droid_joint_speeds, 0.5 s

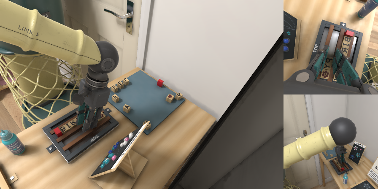R joints 121 30 45 109 -78 -76 -19, 693 -194 49, -4 -34 -94, -100 10 1, 23. Torso joints 554. Camera 1003 -379 536, -37 60 -71, 79 61 10

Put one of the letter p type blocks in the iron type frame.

[0.00, -0.01, 0.00, 0.00, 0.00, 0.00, 0.00, 0.66, 0.000]
